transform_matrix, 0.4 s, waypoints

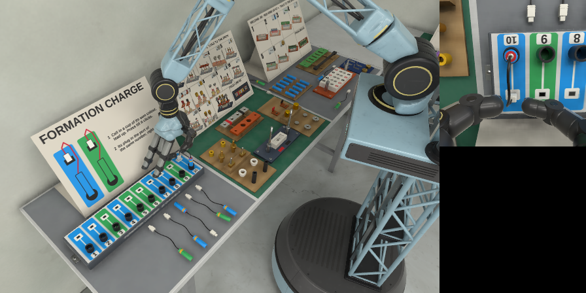R 687 250 66, -11 3 -99, 38 92 -1, 21, tips 0 -23 158, 30 121 160, 0 21 160, -30 122 159. Base. Camera 245 956 915, 27 -66 -70, -92 -38 1
matrix: -0.917 0.383 -0.109 0.687 0.382 0.924 0.030 0.250 0.112 -0.014 -0.994 0.066; gripper: 0.021; thumb: 0.000 -0.023 0.158; index: 0.030 0.121 0.160; middle: 0.000 0.021 0.160; ring: -0.030 0.122 0.159
base: 0.000 0.000 0.000

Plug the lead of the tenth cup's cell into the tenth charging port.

matrix: -0.951 0.310 0.013 0.689 0.310 0.950 0.032 0.250 -0.002 0.035 -0.999 0.063; thumb: 0.000 -0.024 0.158; index: 0.030 0.125 0.157; middle: 0.000 0.022 0.160; ring: -0.030 0.126 0.156
